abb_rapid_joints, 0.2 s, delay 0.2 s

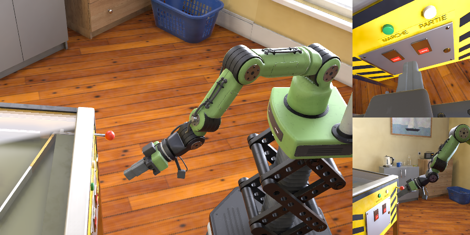R joints -25 68 1 88 16 -31 33, 617 204 849, 82 14 -55, 0 -97 -24, 0. Torso joints 230. Camera 628 1159 1875, -11 -76 -64, -99 10 6
MoveAbsJ [-24.6,68.3,0.9,87.7,15.6,-30.8,32.9], vmax, fine, tool0;
g_MoveTo 0.0;
Set_torso [230.0];

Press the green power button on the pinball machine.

MoveAbsJ [-24.6,79.4,0.7,54.7,11.8,-6.5,26.9], vmax, fine, tool0;
g_MoveTo 0.3;
